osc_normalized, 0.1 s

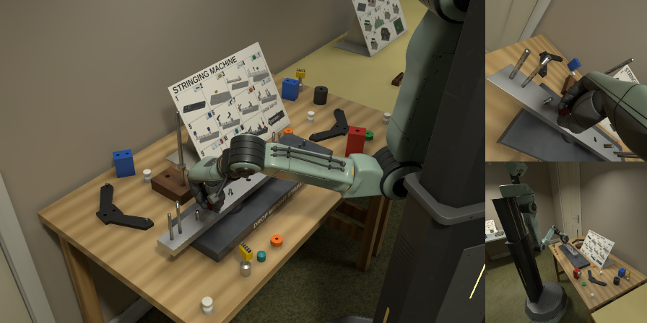R 271 399 104, 13 -13 -98, 86 51 5, 13, tips 20 37 149, 31 68 151, 8 71 150, -13 52 67. Base. Camera -610 602 895, 77 -25 -59, -30 -95 1

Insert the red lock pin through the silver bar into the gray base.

[0.002, 0.000, 0.004, 0.000, 0.000, 0.000, 0.77, 0.000, 0.000, 0.000, 0.000, 0.000, 0.000, 0.000, 0.000, 0.000, 0.000, 0.000, 0.000, 0.000, 0.000, 0.000]
